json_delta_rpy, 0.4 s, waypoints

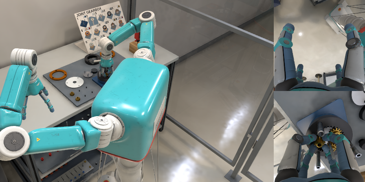R 303 -361 935, 1 -1 -100, -15 -99 1, 22, tips 0 -18 123, 18 0 123, 0 18 123, -18 0 123. L 321 270 1205, 0 0 -100, 0 -100 0, 126, tips 0 73 123, 73 0 123, 0 -73 123, -73 0 123. Base. Camera -266 888 1947, 21 -74 -64, -94 -33 6

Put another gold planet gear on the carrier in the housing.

{"right": {"position": {"x": 0.6, "y": 0.0, "z": -0.7}, "grip": 0.24, "thumb": {"thumb_x": 0.0, "thumb_y": -5.0, "thumb_z": 0.0}, "index": {"index_x": 5.2, "index_y": 0.0, "index_z": 0.1}, "middle": {"middle_x": 0.0, "middle_y": 5.2, "middle_z": 0.2}, "ring": {"ring_x": -5.1, "ring_y": 0.0, "ring_z": 0.0}}, "left": {"position": {"x": 0.0, "y": -0.1, "z": 0.0}}}
